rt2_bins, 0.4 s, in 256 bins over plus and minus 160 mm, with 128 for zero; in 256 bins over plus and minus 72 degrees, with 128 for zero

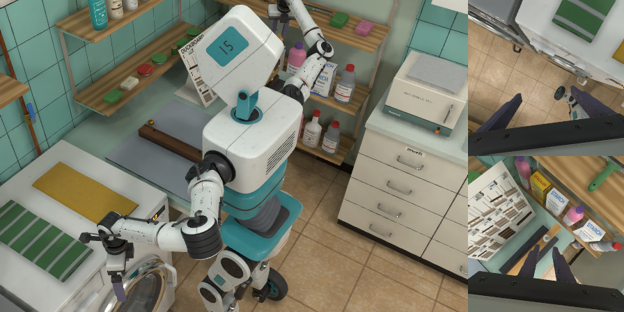R 376 -734 1121, 20 -24 -95, -77 -63 0, 34. L 150 517 947, 0 0 -100, 64 -77 -1, 128. Base. Camera -519 990 2254, 38 -60 -71, -82 -57 5

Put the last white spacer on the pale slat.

0 137 144 128 129 129 127 187 128 128 128 128 128 128 0 128 128 128
